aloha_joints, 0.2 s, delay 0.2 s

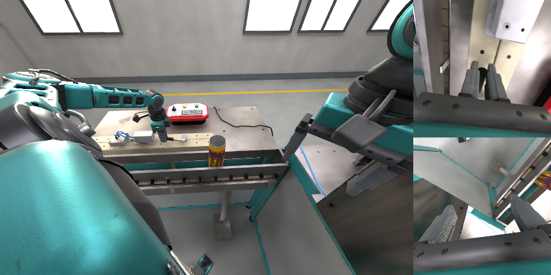R joints 146 4 -128 107 145 -58 66, 348 1 1075, 0 0 -100, 0 100 0, 94. L joints 12 84 -37 87 84 -66 -44, 340 544 808, -1 1 -100, 71 70 0, 16. Torso joints 215. Camera 102 56 1293, 54 48 -69, 66 -75 0
[0.215, 1.461, -0.647, 1.521, 1.468, -1.148, -0.769, 0.17, 2.542, 0.066, -2.232, 1.873, 2.538, -1.006, 1.153, 1.00, 0.215]

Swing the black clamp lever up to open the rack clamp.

[0.268, 1.492, -0.603, 1.593, 1.482, -1.238, -0.717, 0.00, 2.544, 0.070, -2.233, 1.880, 2.536, -1.001, 1.153, 1.00, 0.216]
